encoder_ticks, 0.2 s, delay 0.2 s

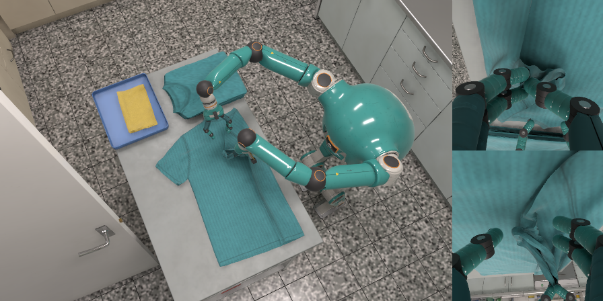R joints 116 83 -76 78 -51 85 24, 575 -282 87, -2 50 -87, -100 3 4, 54, tips 0 -36 145, 12 35 147, -12 35 146. L joints 135 19 -69 50 106 -97 -119, 538 -134 127, -8 -17 -98, 100 -6 -7, 0, tips 0 4 142, 12 -6 145, -12 -6 144. Torso joints 343. Base. Camera 936 476 1794, -18 -36 -92, -88 47 -1
3366,2992,1182,2932,1465,3013,2323,54,0,-36,145,12,35,147,-12,35,146,3589,2269,1263,2620,3254,945,691,0,0,4,142,12,-6,145,-12,-6,144,343,0,0,2048

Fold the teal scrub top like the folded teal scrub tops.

3392,2817,1169,2717,1478,3140,2289,37,0,-27,144,12,27,146,-12,28,146,3589,2270,1262,2620,3254,945,691,0,0,-5,137,12,3,141,-12,2,141,343,0,0,2048
